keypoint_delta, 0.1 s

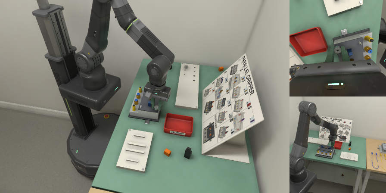R 53 693 675, 0 100 0, -92 0 38, 22. Base. Camera 774, 0 68 73, 100 1 0

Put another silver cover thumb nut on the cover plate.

R500502500474499501525499499 B500500500
